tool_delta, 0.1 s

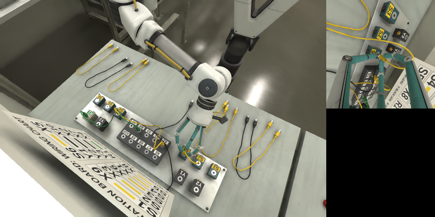R 72 619 137, -27 81 -52, -53 -58 -62, 19, tips 0 -22 200, 16 7 201, -6 6 199. Base. Camera 688, -2 89 46, 100 2 0

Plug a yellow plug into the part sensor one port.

R500500500500500500499t500500500i501500500m499500500 B500500500
